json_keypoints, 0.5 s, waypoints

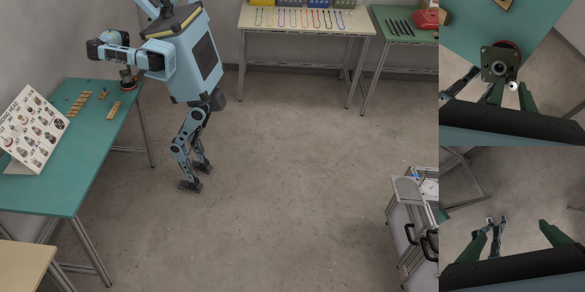R 330 -332 992, 0 1 -100, 0 -100 -1, 110. L 414 -6 950, 0 0 -100, 56 -83 0, 29. Base. Camera -827 1626 2107, 25 -67 -70, -94 -34 -2
{"right": {"points": [330.3, -333.1, 1112.3, 329.7, -266.7, 993.1, 329.7, -396.7, 991.6]}, "left": {"points": [414.6, -6.8, 1069.5, 428.1, -26.5, 949.4, 400.7, 13.8, 949.6]}, "base": [0.0, 0.0, 0.000]}

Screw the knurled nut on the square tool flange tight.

{"right": {"points": [330.3, -333.1, 1112.2, 329.7, -266.7, 993.0, 329.6, -396.7, 991.5]}, "left": {"points": [414.9, -6.4, 1069.7, 438.3, -3.1, 949.6, 390.6, -9.5, 949.8]}}
